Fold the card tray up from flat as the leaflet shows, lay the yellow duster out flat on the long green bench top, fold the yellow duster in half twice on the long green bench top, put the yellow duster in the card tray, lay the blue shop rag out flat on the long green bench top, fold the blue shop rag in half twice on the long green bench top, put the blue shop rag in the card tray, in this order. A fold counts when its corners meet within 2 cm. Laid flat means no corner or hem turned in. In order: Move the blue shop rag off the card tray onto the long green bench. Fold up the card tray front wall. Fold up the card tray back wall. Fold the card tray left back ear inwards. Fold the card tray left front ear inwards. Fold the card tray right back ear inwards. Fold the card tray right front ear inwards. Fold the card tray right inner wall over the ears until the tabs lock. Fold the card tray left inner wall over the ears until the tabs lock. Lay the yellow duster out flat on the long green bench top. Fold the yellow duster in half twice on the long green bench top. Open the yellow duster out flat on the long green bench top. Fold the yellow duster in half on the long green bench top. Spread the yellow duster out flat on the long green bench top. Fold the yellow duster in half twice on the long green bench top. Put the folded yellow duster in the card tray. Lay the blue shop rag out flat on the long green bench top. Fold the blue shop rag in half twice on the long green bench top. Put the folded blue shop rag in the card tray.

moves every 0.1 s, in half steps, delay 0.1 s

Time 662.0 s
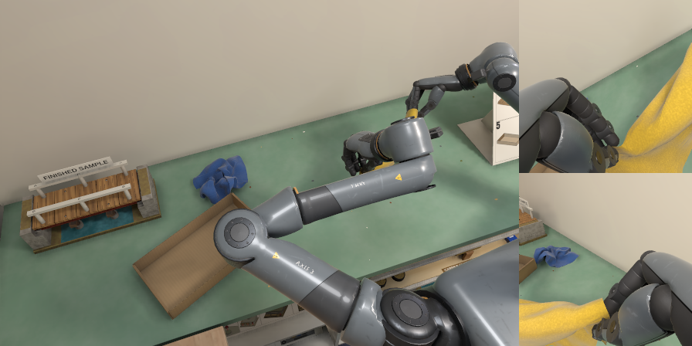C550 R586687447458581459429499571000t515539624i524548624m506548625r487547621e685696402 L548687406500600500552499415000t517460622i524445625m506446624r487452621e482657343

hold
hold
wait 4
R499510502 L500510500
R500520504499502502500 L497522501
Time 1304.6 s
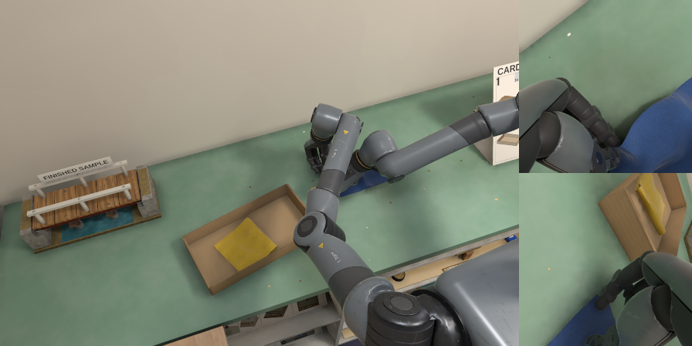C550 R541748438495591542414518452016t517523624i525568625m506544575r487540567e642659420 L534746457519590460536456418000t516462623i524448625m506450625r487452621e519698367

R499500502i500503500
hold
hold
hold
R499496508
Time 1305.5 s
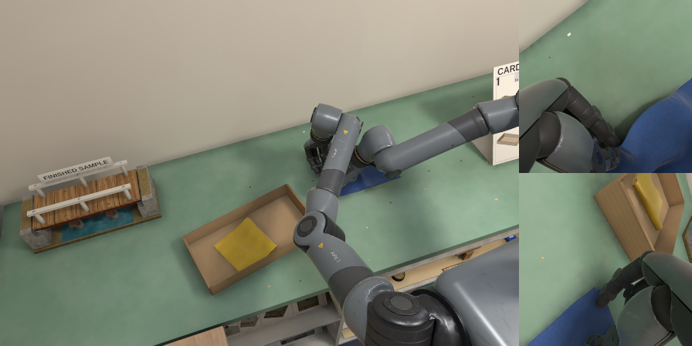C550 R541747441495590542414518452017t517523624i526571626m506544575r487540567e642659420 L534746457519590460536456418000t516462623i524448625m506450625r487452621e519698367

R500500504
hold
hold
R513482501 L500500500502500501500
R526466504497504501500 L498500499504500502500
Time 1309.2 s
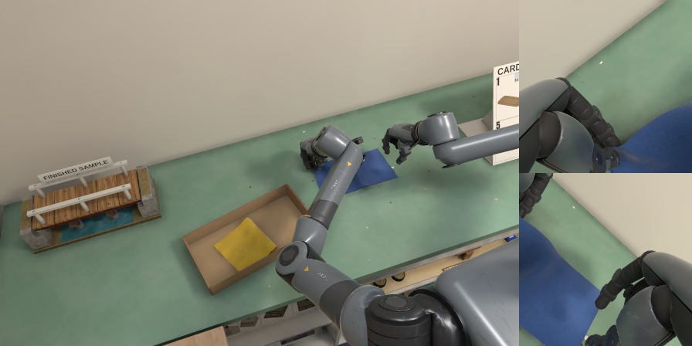C550 R585732454499600500460500592016t517523624i526569625m506544575r487540567e680660411 L528747460502600495537494407000t516462623i524448625m506450625r487452621e509709354

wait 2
L500500500
hold
Lt501491497i500504498m500500499r500496501
Lt501502499i501494500m500491500r499489501
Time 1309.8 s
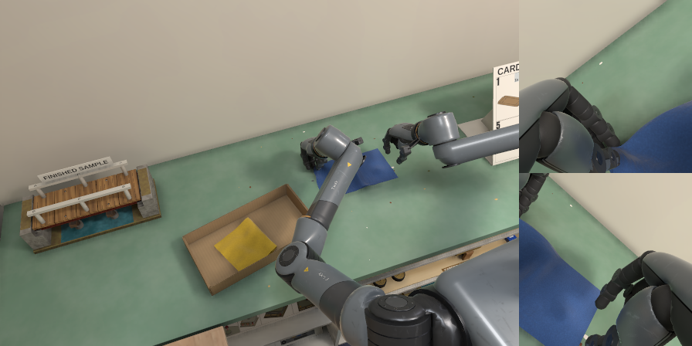C550 R585732454499600500461500592016t517523624i526569625m506544575r487540567e680660411 L528747460502600495537494407000t516462623i524448625m506450625r487452621e509709354

Lt500509500i501486500m500484500r499484501
Lt500511501i501487500m500486500r499489500
Lt500509501r499492499
Li500497500r500495499
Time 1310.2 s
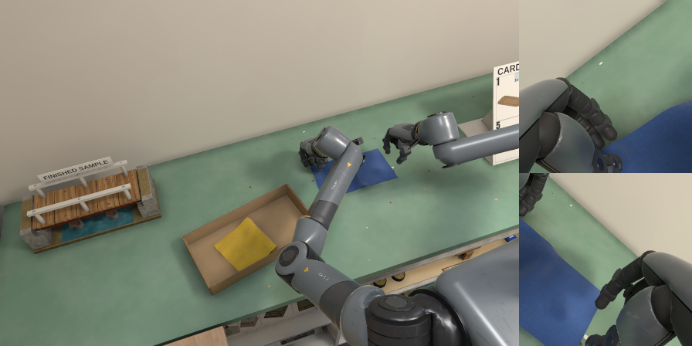C550 R585732454499600500461500592016t517523624i526569625m506544575r487540567e680660411 L528747460502600495537494407019t517470624i525435625m506435624r486438622e509709354

hold
hold
hold
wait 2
L497500512502502501500
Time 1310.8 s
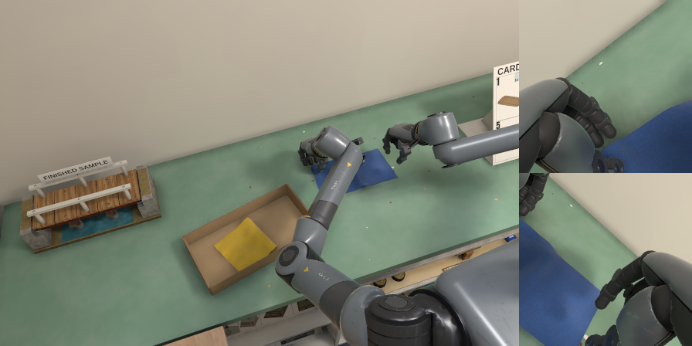C550 R585732454499600500461500592016t517523624i526569625m506544575r487540567e680660411 L528747460502600495537494407022t517473624i525434625m506434624r486433621e509709354

L493498523506504502500
L489488532507506503500
L489476532507506503500
L492462518
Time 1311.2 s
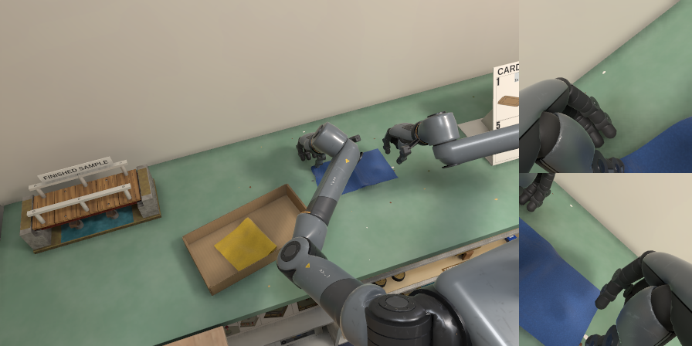C550 R585732454499600500461500592016t517523624i526569625m506544575r487540567e680660411 L526745466500600498534498406022t517473624i525434625m506434624r486433621e510707356

L499456497502502501500
L505460476
L510470461500502500500
L512476455e473508476
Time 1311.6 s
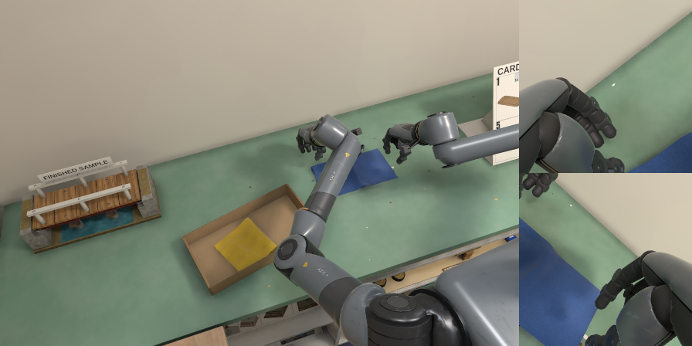C550 R585732454499600500461500592016t517523624i526569625m506544575r487540567e680660411 L527737464500600500532500405022t517473624i525434625m506434624r486433621e508705357

L515478454
L517480453498502499500
L518484451
L518492451
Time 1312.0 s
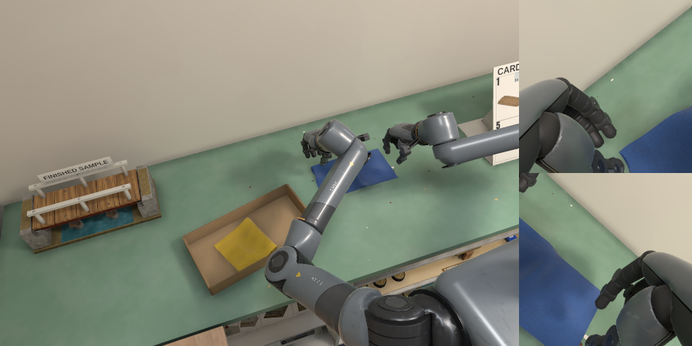C550 R585732454499600500461500592016t517523624i526569625m506544575r487540567e680660411 L530732454500600500531500405022t517473624i525434625m506434624r486433621e503707351

L518498451500502500500
L518500456
L519500460498502499500
L515500469
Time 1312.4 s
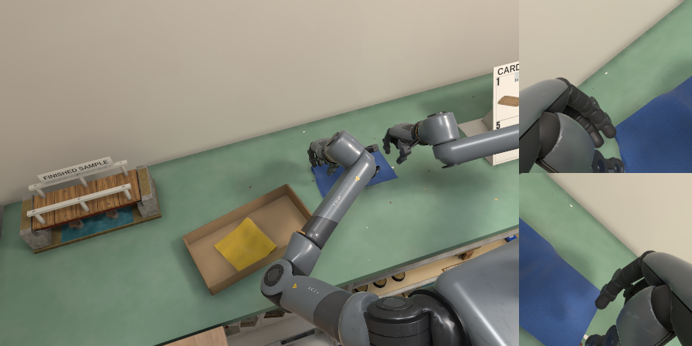C550 R585732454499600500461500592016t517523624i526569625m506544575r487540567e680660411 L534732444500600501530501405022t517473624i525434625m506434624r486433621e500711345

L509500478
L505500489
L502500496
hold
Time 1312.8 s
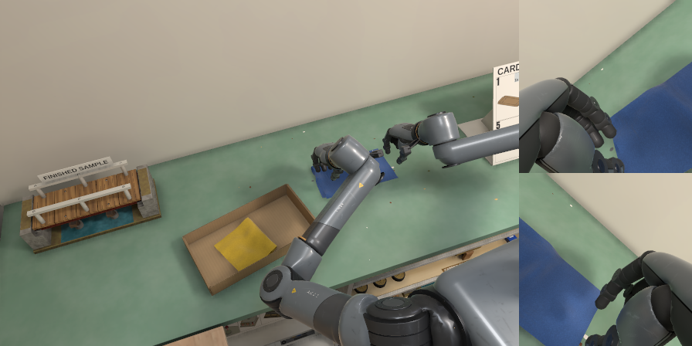C550 R585732454499600500461500592016t517523624i526569625m506544575r487540567e680660411 L535732440500600500530500405022t517473624i525434625m506434624r486433621e500713342

hold
L499504508
L494510519498500499500
L492514529496500498500
L492516536494500498500
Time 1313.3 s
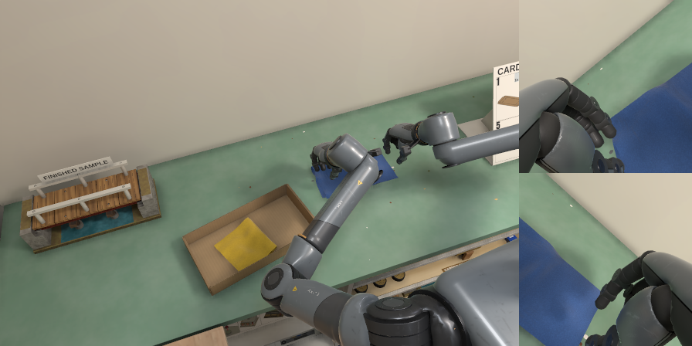C550 R585732454499600500461500592016t517523624i526569625m506544575r487540567e680660411 L535733443500600499530499405022t517473624i525434625m506434624r486433621e500713343

L491520537494500498500
L492522536496500498500e509486521
L493530527
L493534521
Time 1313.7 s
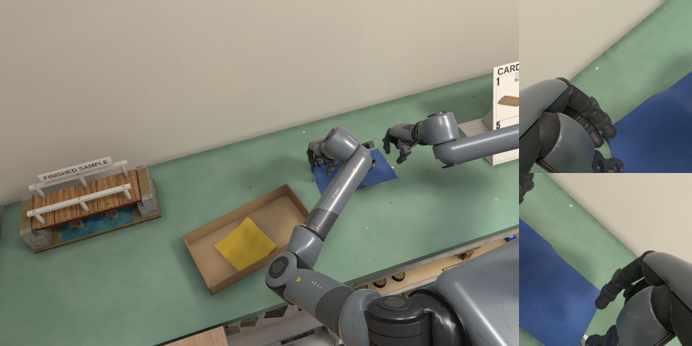C550 R585732454499600500461500592016t517523624i526569625m506544575r487540567e680660411 L533738450502600495530494405022t517473624i525434625m506434624r486433621e503710349

L492536520
L491534522
L492530525
L494524526
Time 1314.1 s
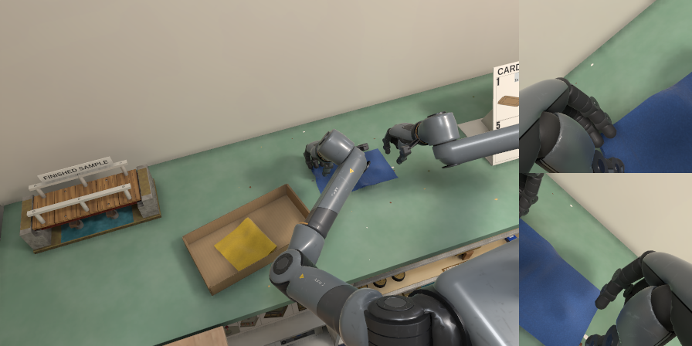C550 R585732454499600500461500592016t517523624i526569625m506544575r487540567e680660411 L531745455502600495530494405022t517473624i525434625m506434624r486433621e505710350

L494516519
L496512514
hold
hold
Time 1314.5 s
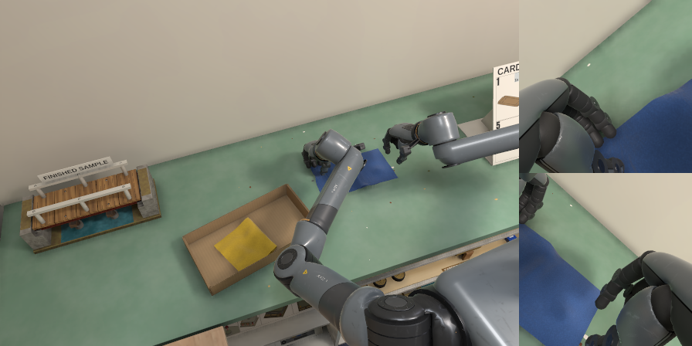C550 R585732454499600500461500592016t517523624i526569625m506544575r487540567e680660411 L530749459502600495530494405022t517473624i525434625m506434624r486433621e508710353

hold
L498500499
L497502501
L499504502
L501504503
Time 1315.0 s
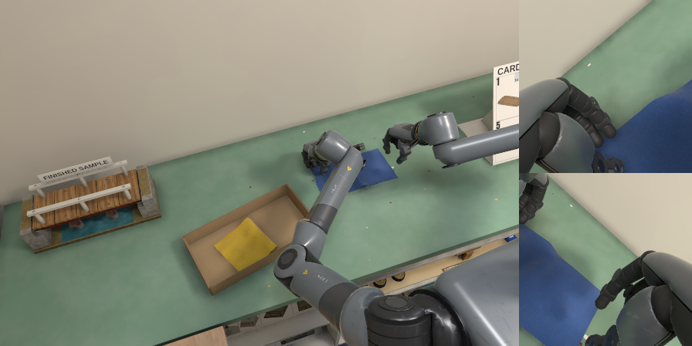C550 R585732454499600500461500592016t517523624i526569625m506544575r487540567e680660411 L530749459502600495530495405022t517473624i525434625m506434624r486433621e508710353

L500506500
hold
L500500500
hold
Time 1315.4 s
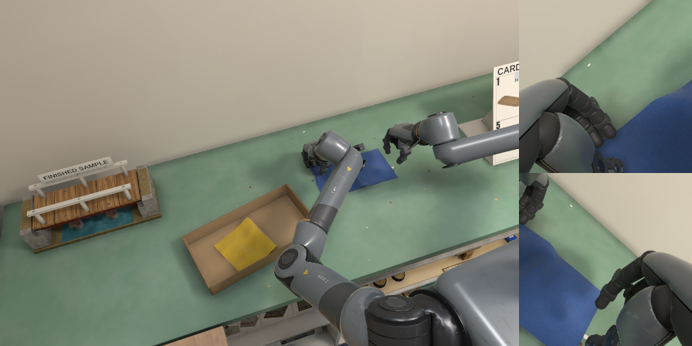C550 R585732454499600500461500592016t517523624i526569625m506544575r487540567e680660411 L530749459502600496530495405022t517473624i525434625m506434624r486433621e508710353

hold
hold
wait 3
Rt500494501i501508500m500501504
Rt499476501i503527498m500508519r500501512
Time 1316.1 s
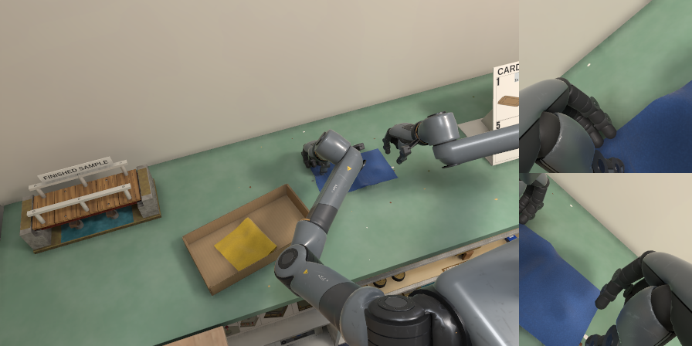C550 R585732454499600500461500592017t517523624i526569625m506544575r487540567e680660411 L530749460502600495530495405022t517473624i525434625m506434624r486433621e508710353

Rt499456494i505545491m500541539r499522539
Rt500452486i505549483m500574532r495565545
Rt501462482m500574514r493584525
Rt501479486i502518488r494565502 Li500499500
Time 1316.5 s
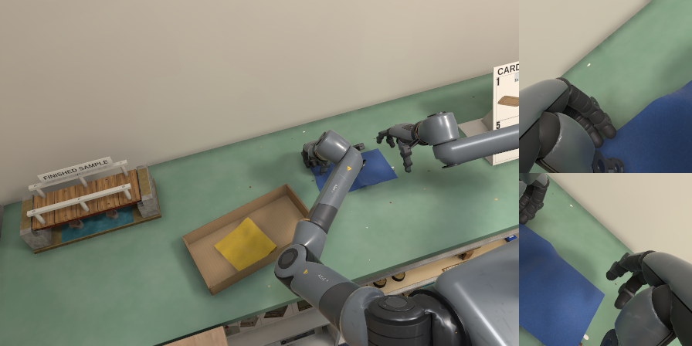C550 R585732454499600500461500592096t516478617i530618614m506595617r485577614e680660411 L530749460502600495530495405022t517473624i525434625m506434624r486433621e508710353

Rm500521493
Rt499487490m500509495r499513493
hold
Li500499501
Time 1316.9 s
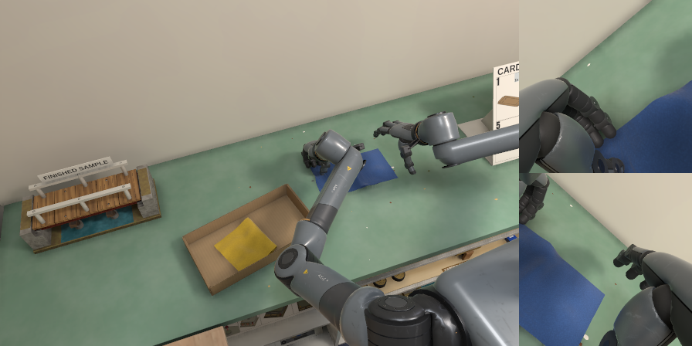C550 R585732454499600500461500592096t517464608i532629606m506630608r480627606e680660411 L530749460502600495530495405022t517473624i525434624m506434624r486433621e508710353

Rt500502501i500498502m500498502r500499502 L500498500
R499498497500494500500t500506506i499493507m500492507r501492507 L500482500500502500500
R499496497500486500500t500512510i499489510m500489510r501488510 L503462499500506500500
R498494495500478500500t500511508i499488509m500488509r501487509 L506456500500516500500i500501499
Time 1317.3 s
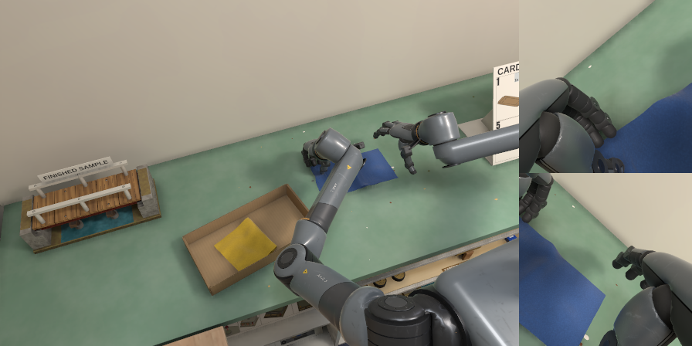C550 R585732454499600500458500591096t517467610i531626610m506626612r480625609e680660411 L530747460502600495529495404023t517473624i525433625m506434624r486433621e508709353

R496492494500472500500t500512506i498487509m500488508r501488508 L510462502502528501500
R494492493500470500500t500509504i499487508m500487508r501488507 L512472503502534501500
R496492494500470500500t500506503i499488507m500488506r501489505 L511480505502534501500
R496492494500470500500t500503501i499486504m500488503r501488503 L513484505503534499500
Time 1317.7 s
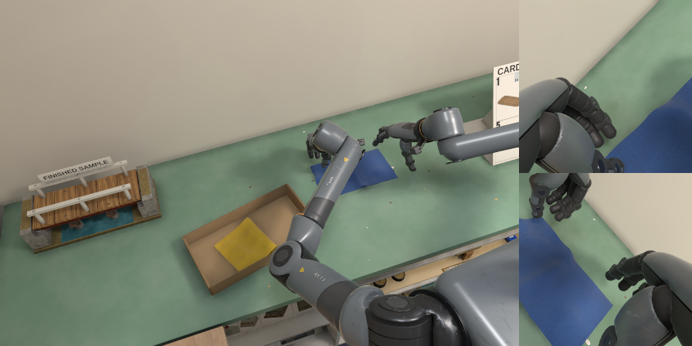C550 R584730453500600500440500580096t517481619i530611621m506611623r482610619e682659409 L532740460500600496508496400022t517473624i525434624m506434624r486433621e505706354

R497492492500470500500t500504502i499487503m500488501r501490501 L514486504501534498500
R497492492499470502500t500505502i499490500m500488500r501488500 L512486503501534498500
R497492492499470502500t500508503i499490500m500488500r501488500 L512486503503534499500
R496492494500470500500t500512503i499489500m500488500r501488500 L512486503503534499500
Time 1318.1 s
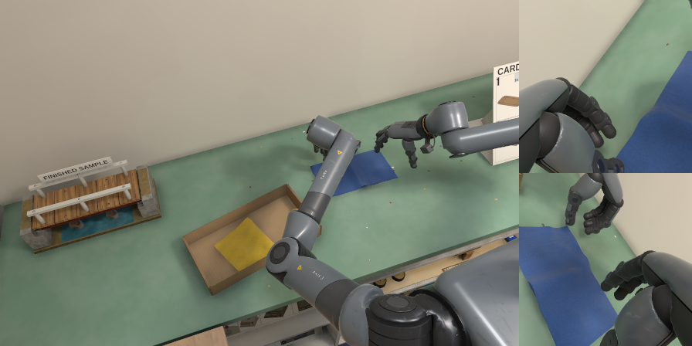C550 R583729452499600500423500564093t517486621i528595625m506596624r483596621e684657408 L535737461500600497483497402022t517473624i525434624m506434624r486433621e504704354

R494490493500470500500i499488500m500488500r501488500 L512486503502534501500
R496490494500470500500t500510501i499488500m500488500r501488500e494480500 L512486503502534501500
R496492494500470500500t500511500i499494500m500494500r500495500 L512486503501534498500
R494492493500470500500t500511500i500495500m500495500r500495500 L514486504501534498500
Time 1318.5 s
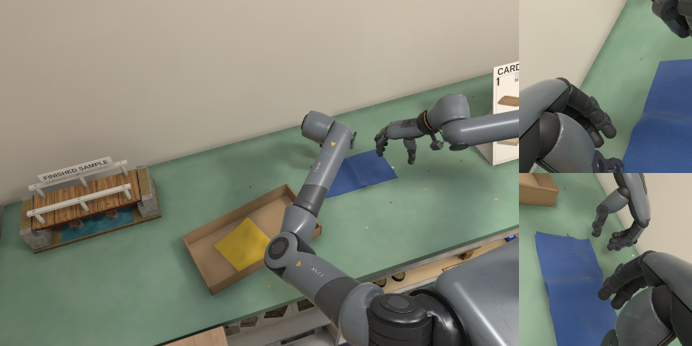C550 R582727450499600500411500545066t517498624i527580625m506581625r484581621e684654407 L537734462499600499458499409022t517473624i525434624m506434624r486433621e503701356

R490492492500470500500t499511500i500497500m500496500r500497500 L516490504501534498500
R482492492500470500500t499511500 L517490505500534500500
R473494491499468497500t500501500m500499500 L517490505500534500500
R467494491499468497500t500505500i500496500m500498500 L519490506500534500500
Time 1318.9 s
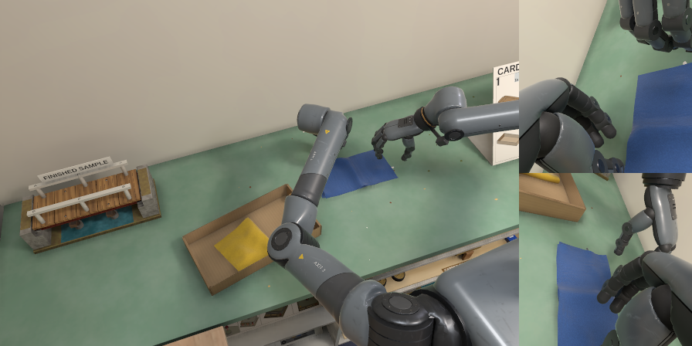C550 R579725449500600499403500524048t516512624i526577625m506577624r485577621e682652408 L541731463499600499436499423022t517473624i525434624m506434624r486433621e505697360

R461492490500470500500i500499500m500500501 L521492507500534500500
R459492489500470500500t500505500m500500501 L521490507500534500500
R462494488500470500500i500500499m500500499 L519490506500532500500
R462494488500470500500t500502500i500501500m500500499 L519490506500532500500
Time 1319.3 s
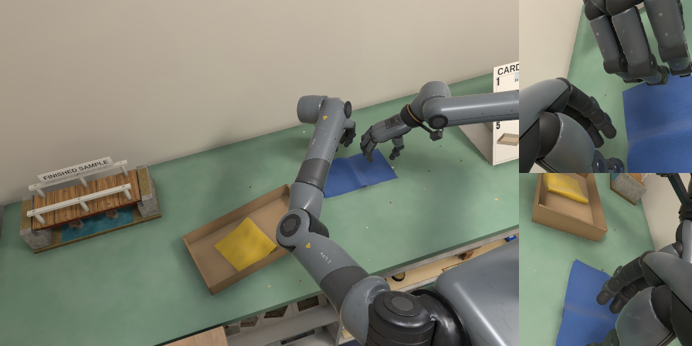C550 R570724447500600499400500501044t517515624i526575625m506577625r485577621e674653413 L545729465499600499419499442022t517473624i525434624m506434624r486433621e510692365

R462494488500470500500e461508516 L518492508500534500500
R463492489500472500500t500501500 L519492506500532500500
R468492489500474500500 L517492505500528500500
R475496492500480500500 L511494505500522500500
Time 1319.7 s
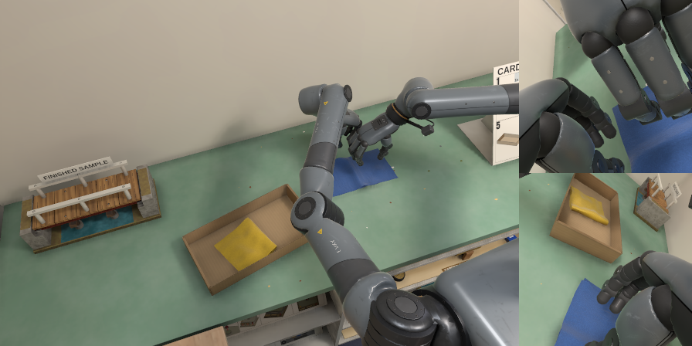C550 R562722444501600499402500479043t517516624i526576625m506576624r485577621e666656416 L549728466499600500407499463022t517473624i525434624m506434624r486433621e518686371

R483496495500486500500 L509496504500516500500
R491498496 L506498500500508500500
R496498498 L503498499
hold
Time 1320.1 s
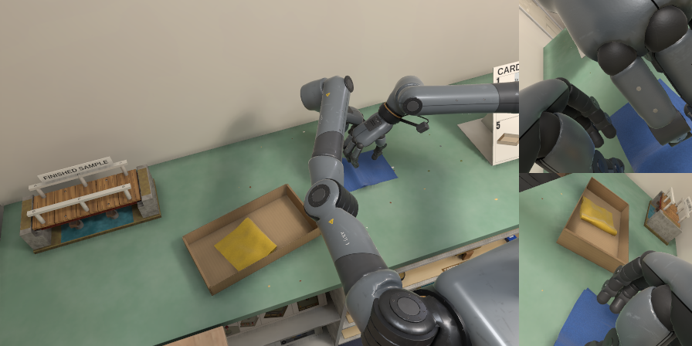C550 R559722443501600499404500470043t517516624i526576625m506576624r485577621e661658418 L551727467500600500404500473022t517473624i525434624m506434624r486433621e525680375

hold
hold
R500510500e500506500 L500510500e500504500
R500526500e500522500 L500524500e500518500
R500540500e500536500 L500538500e502534501
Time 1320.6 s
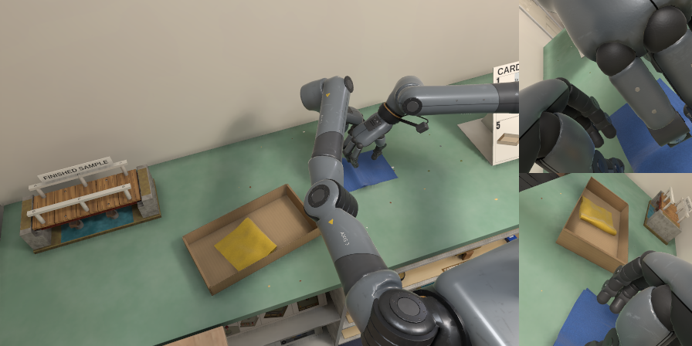C550 R559722443501600499404500471043t517516624i526576625m506576624r485577621e661658418 L551728467500600500404500472022t517473624i525434624m506434624r486433621e525680375

R500544500e500542500 L500546500e502540501
R500540500e500538500 L500542500e502536501
R501528498e501530498 L500528500e500530500
R501512498e501520498 Le496522500
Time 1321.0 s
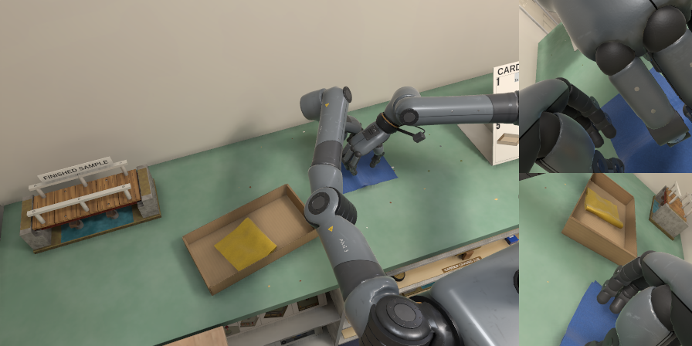C550 R559731444501600499404500471043t517516624i526576625m506576624r485577621e661666418 L551737467500600500404499472022t517473624i525434624m506434624r486433621e526688375

hold
hold
hold
hold
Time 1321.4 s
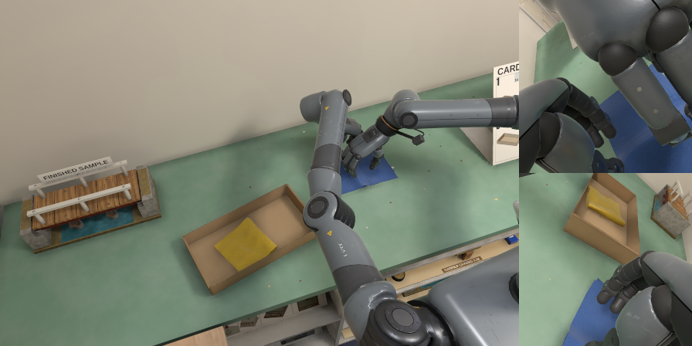C550 R559733443501600499404500471043t517516624i526576625m506576624r485577621e661669418 L551738467500600500404499472022t517473624i525434624m506434624r486433621e525691375

L500510500t500504500i500496500m500496500r500497500
L501518498t500509500i501491500m500491500r499491500
L503526499t500510500i501490500m500490500r499490500
L503530499
